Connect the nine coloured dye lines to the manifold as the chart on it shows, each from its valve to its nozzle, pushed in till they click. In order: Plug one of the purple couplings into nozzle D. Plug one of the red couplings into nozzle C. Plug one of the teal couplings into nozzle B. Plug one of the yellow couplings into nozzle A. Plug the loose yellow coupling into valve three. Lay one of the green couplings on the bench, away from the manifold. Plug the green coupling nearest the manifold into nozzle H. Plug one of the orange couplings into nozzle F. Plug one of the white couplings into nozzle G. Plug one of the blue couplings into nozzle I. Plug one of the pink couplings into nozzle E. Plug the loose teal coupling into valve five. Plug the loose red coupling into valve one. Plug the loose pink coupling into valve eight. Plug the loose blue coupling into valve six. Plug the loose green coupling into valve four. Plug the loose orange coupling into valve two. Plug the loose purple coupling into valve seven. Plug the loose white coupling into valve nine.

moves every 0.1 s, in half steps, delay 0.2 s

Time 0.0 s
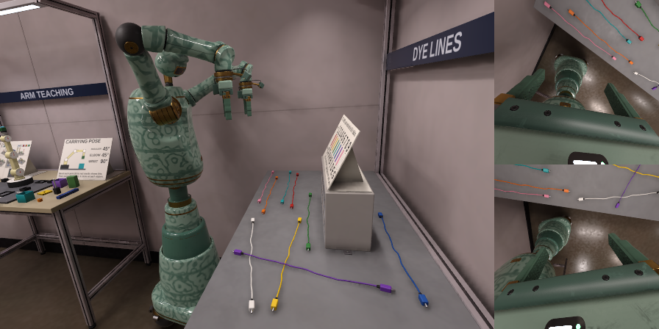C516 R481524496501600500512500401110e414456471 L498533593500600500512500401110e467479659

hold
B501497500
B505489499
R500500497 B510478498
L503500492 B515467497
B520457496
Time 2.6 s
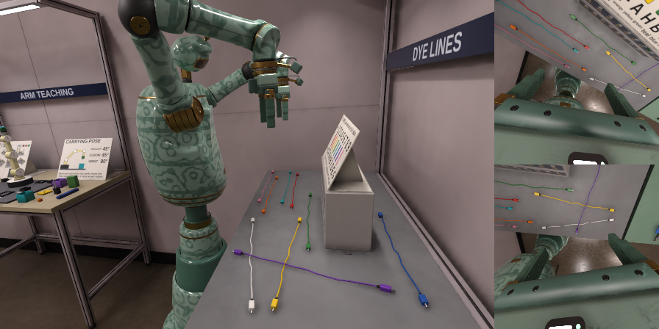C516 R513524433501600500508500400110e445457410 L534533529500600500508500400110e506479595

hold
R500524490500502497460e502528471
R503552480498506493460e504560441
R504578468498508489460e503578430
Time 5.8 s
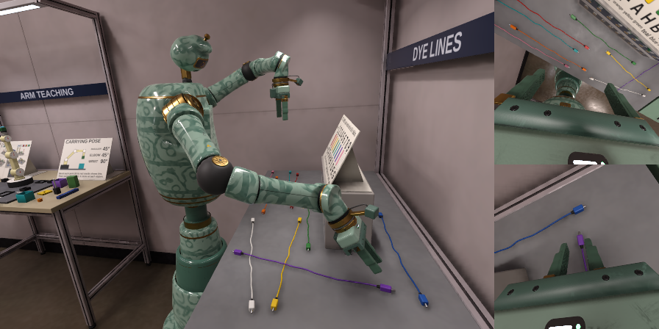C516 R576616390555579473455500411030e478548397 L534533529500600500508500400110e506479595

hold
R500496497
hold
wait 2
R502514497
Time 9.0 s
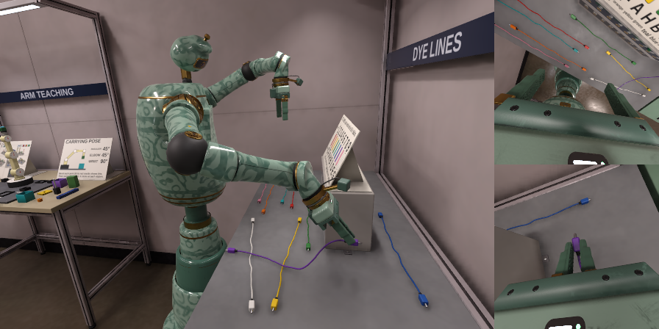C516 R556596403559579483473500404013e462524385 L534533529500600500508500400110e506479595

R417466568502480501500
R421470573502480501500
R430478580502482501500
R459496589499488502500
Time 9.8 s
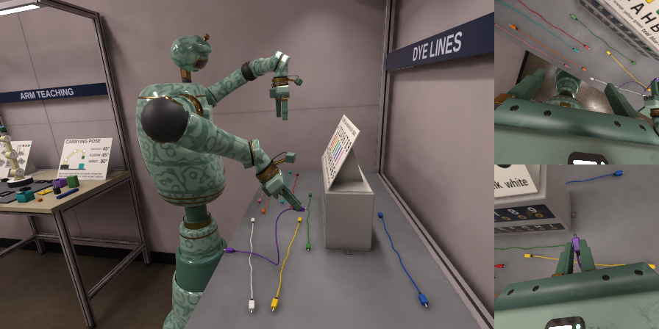C516 R535591437561579495492500400013e461523385 L534533529500600500508500400110e506479595

R512526604500504500500e561628558
R514528605
R516528602500504500500
R521528598500506497500
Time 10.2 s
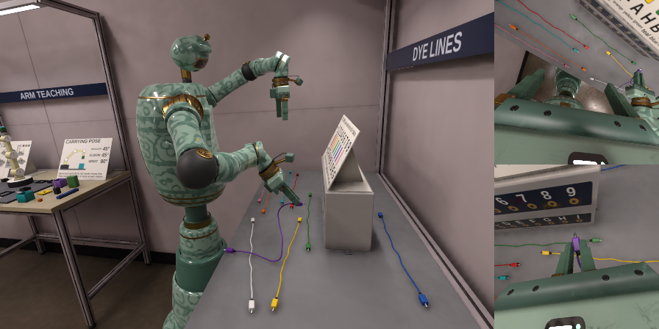C516 R538597459560579494490500400013e474551397 L534533529500600500508500400110e506479595

R526528599500508497500
R529530599500510500500
R530530597500510500500e541558608
R530532597501510498500e535544606
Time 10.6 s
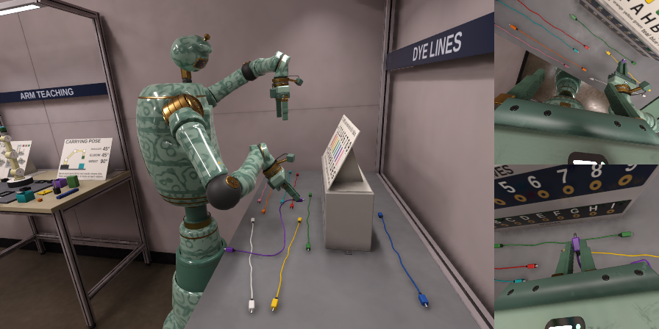C516 R542603477561579491486500401013e483570418 L534533529500600500508500400110e506479595

R532532594501510498500e532532604
R542536581500508500500e533514590
R553538562500506500500
R553532529
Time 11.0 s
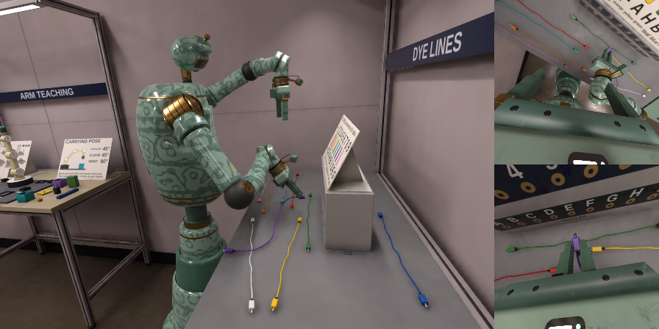C516 R549610497560579486478499402013e491577440 L534533529500600500508500400110e506479595

R542522504
R523510492
hold
hold
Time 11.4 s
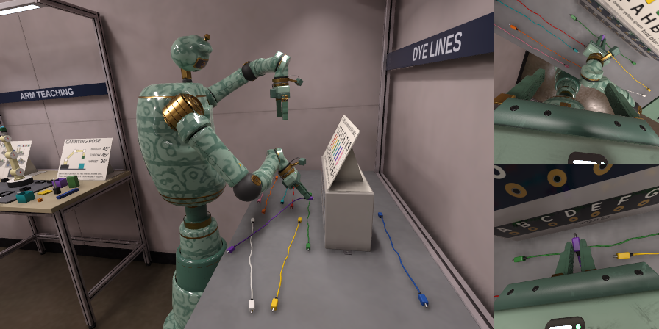C516 R559616503559579485476499403013e495575446 L535533529500600500508500400110e506479595

hold
hold
hold
hold
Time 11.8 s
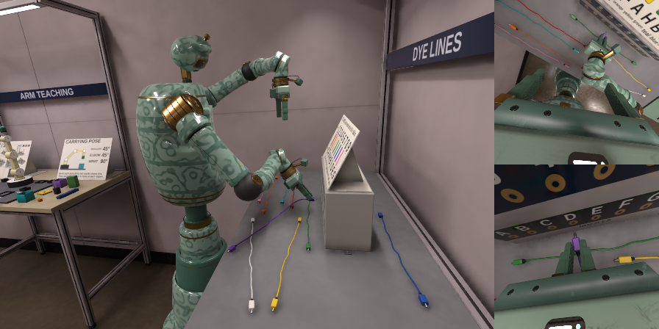C516 R559616503560579485476500403013e495575445 L534533529500600500508500400110e506479595

R499500502
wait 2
R498500499
hold
R501500498
R507500498
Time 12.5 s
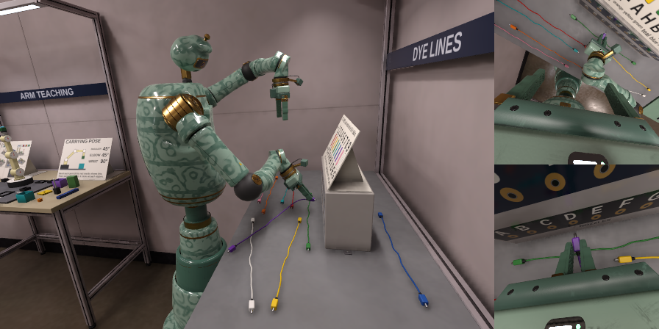C516 R559616503560579485476500403013e495575445 L534533529500600500508500400110e506479595

R510500497
R511498496
R511498496
R510498497
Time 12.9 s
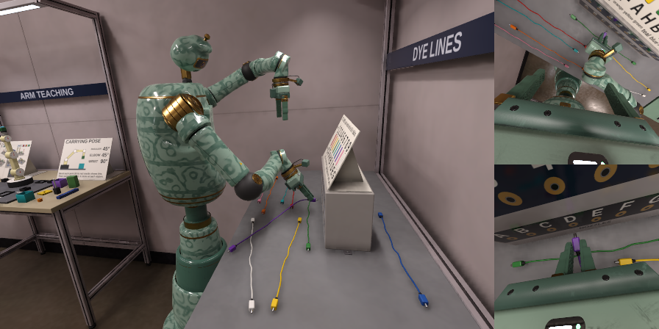C516 R561616502560579485476499403013e496575445 L534533529500600500508500400110e506479595

R510500497
R511500498
R512500497
R510498497
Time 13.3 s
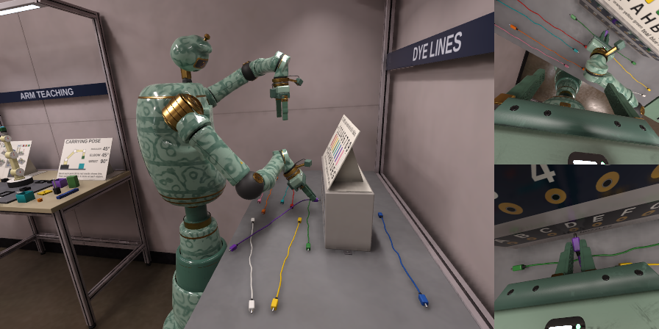C516 R564616501560579485476499403013e497574445 L534533529500600500508500400110e506479595

R510498497
R511498496
R512498497
R514498495e510492497
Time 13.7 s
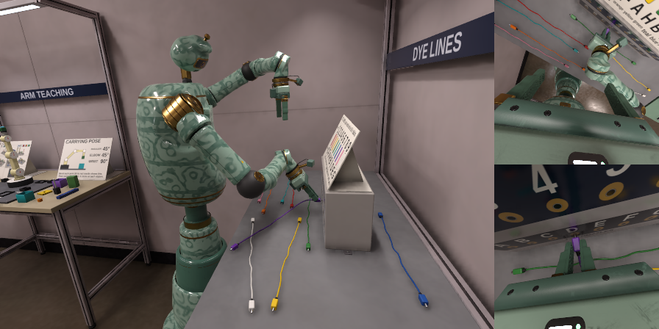C516 R565616501559579485477500403013e498573446 L534533529500600500508500400110e506479595

R516498495e510490497
R520498493e508492499
R520498493e507494500
R520498493
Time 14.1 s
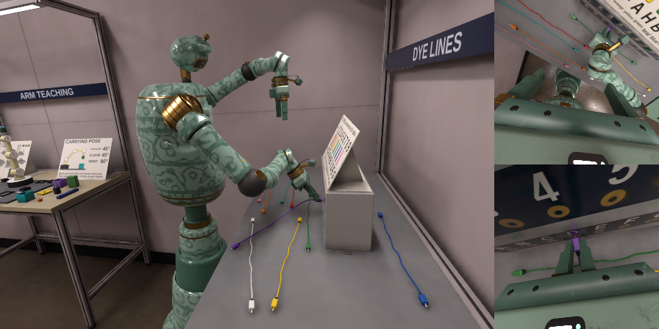C516 R567616501559580486477500403013e499572445 L534533529500600500508500400110e506479595

R501500498500500497500
hold
hold
hold
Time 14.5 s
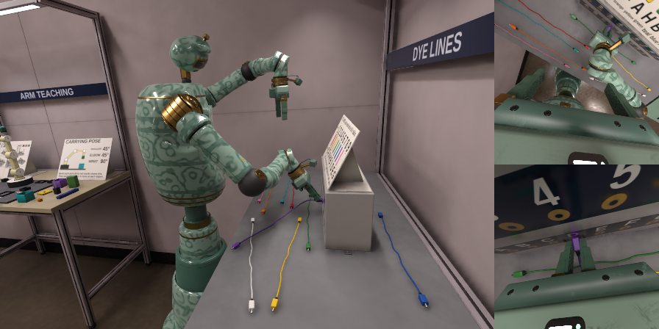C516 R567616501559579486477500403013e499572445 L535533529500600500508500400110e506479595

hold
hold
R501498498500502497517 L500500500500500500460
L500498500500500500460
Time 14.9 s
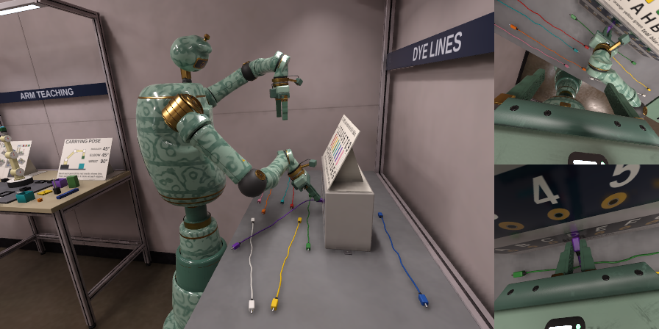C516 R567616501559579486477500403013e499572445 L534533529500600500508500400110e506479595

L500498500500500500460
L498498499500500500460
L498500499500500500461
hold
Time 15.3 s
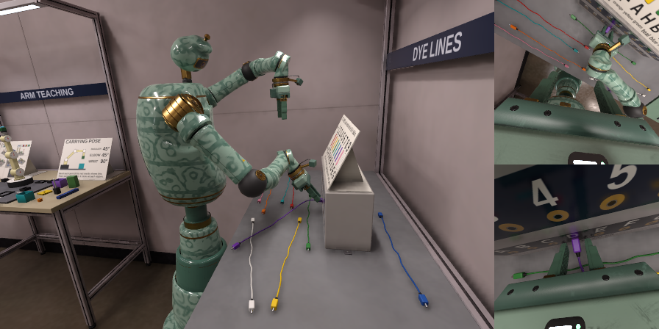C516 R567616500560579485476500403030e499572445 L534533529500600500508500400040e506479595

hold
R500498500
R494488501 L500504500498504499500
R482468501 L501512498495512496500
R470448493500498500500 L502520497493522492500
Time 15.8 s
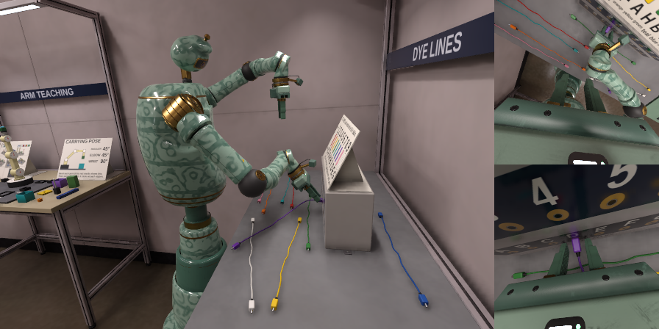C516 R567616500560579485476500403030e498572445 L535533529500600500508500400030e506480596

R465436474 L504528495492530491500
R465432449500498500500e485494449 L505532494489534492500
R469436434500498500500e483486435 L508532493487534490500
R473440425498498499500e481482431 L508532493488536489500
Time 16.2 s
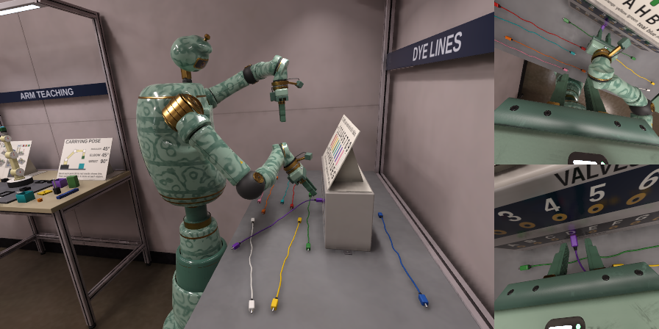C516 R560603496560579486477500403030e496573439 L536539528505600493487493401030e508487600

R473442425498496499500e479478432 L506534492490536490500
R472440424e478474429 L505538494490534490500
R472440424499498502500 L505542494489534492500
R476446432497498500500 L505552494487536490500
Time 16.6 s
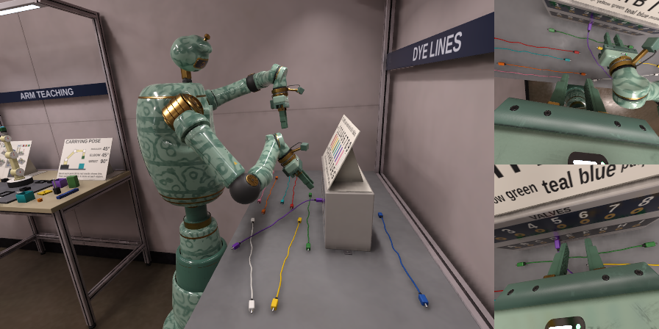C516 R555592482561578488480501402030e491568424 L537545526508598484465488407030e510498604

R481458448 L505562494488536489500
R488474466500498500500 L504570495488534489500
L503572492489534492500
L503572492489534492500
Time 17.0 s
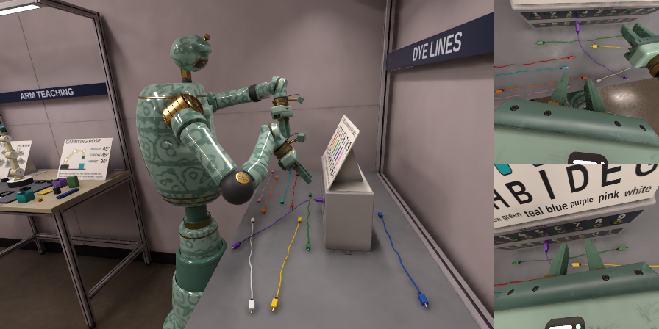C516 R551582470562578488481500402030e488562413 L538557525510596474441484421030e511513609

R500500500 L505570494488534489500
L502572494488536489500
L502572494488536489500
L502572494487536490500
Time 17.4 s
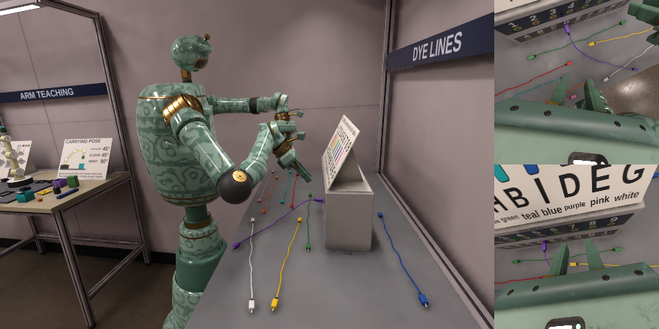C516 R550582469561578489482500402030e487562413 L539574523508592462420483442030e509529611

L504570495489534492500
L502568494490534490500
L502562494488534489500
L501560496488536489500
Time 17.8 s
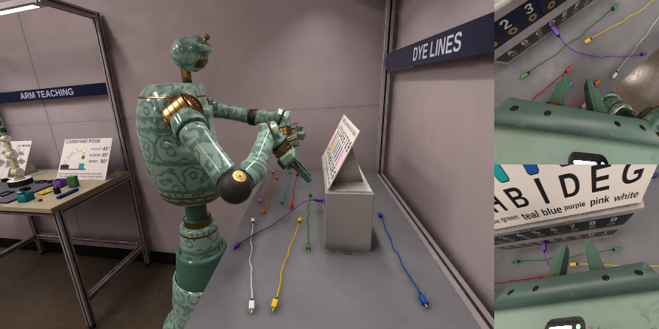C516 R550582469561578489482500402030e487562413 L540589522503588453407485466030e504543612

L501556496488536489500
L502554494488534489500
L501554496488534489500
L499552494487534490500
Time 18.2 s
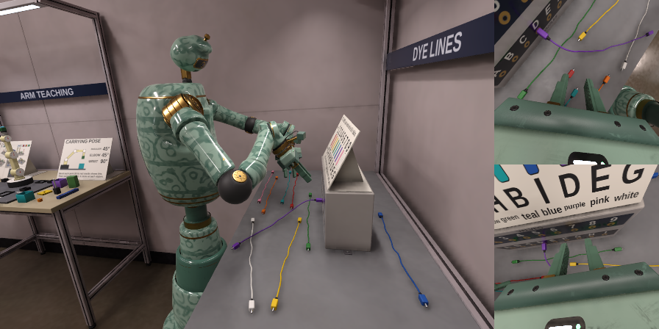C516 R550582469561578489482500402030e487562413 L541601521496584446401491492030e501552610

L501554496489536492500
L501548496492532491500
L501538496493524492500
L500522497495514494500
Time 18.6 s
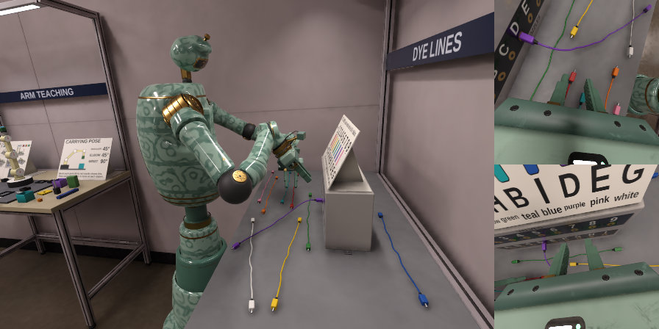C516 R550582469561578489482500402030e487562413 L541611520488580441401496515030e498559604

L500510500
hold
L500498500500500500500
hold
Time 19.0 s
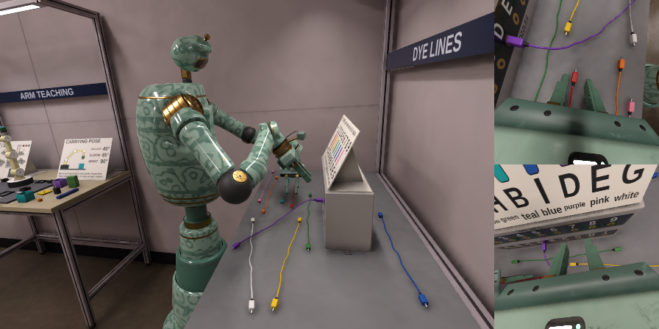C516 R550582469561578489482500402030e487562413 L541615519485579440403500524030e498561602

hold
L498514496
L497530490
L495546484500498500500
L494552481500496500500
L495544486
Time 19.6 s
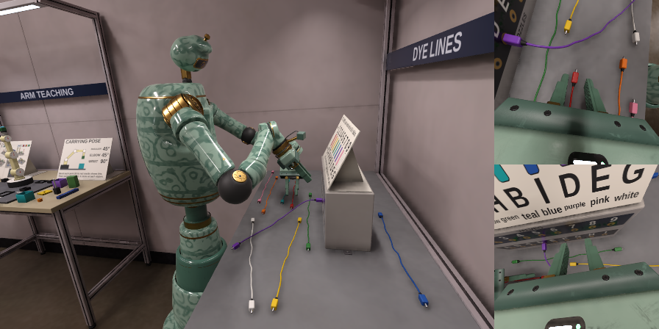C516 R550582469561578489482500402030e487562413 L541621517486579440403500523030e497563599

L496532492
L498514496
hold
L500500500
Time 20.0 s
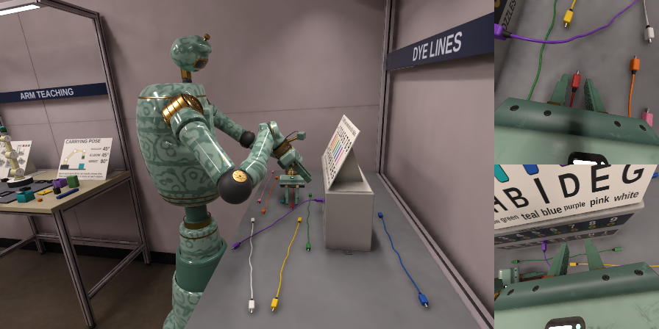C516 R550582469561578489482500402030e487562413 L540628515486579440402500522030e495566595

L500500500
L500498500500500500470
hold
hold
hold
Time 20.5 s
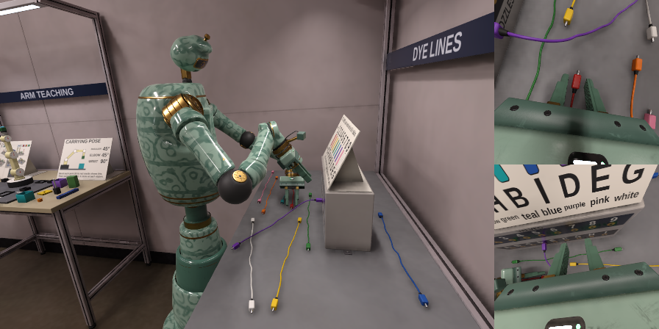C516 R550582469561578489482500402030e487562413 L540628515486579440402500522013e495566595

L499496502500498500500
L501474508500496500500
L504450515500492500500
L510434520500484500500
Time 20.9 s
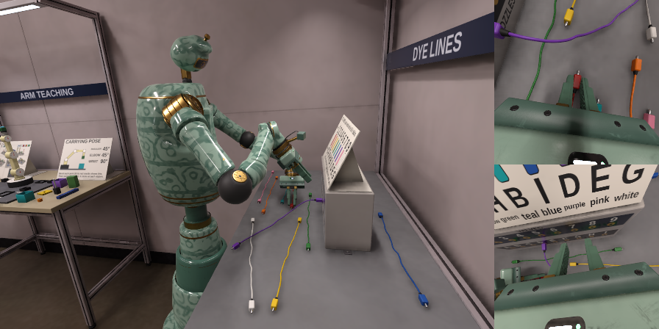C516 R550582469561578489482500402030e487562413 L541625516488579440402500520013e495566597

L511434518500476500500
L511454508500468500500
L511480498500464500500
L512496494500464500500
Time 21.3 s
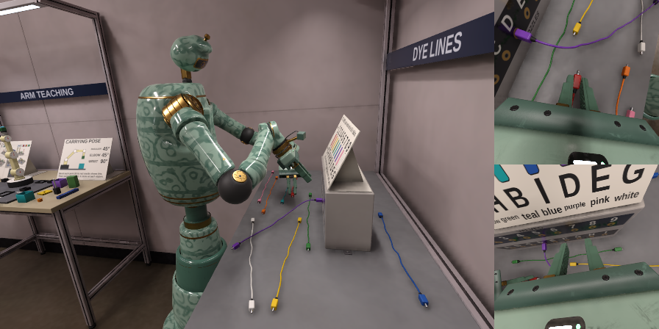C516 R550582469561578489482500402030e487562413 L543614519500579439400500501013e496562606

L513498492498462499500
L512498494498462499500
L509498494500462500500
L509498494500464500500
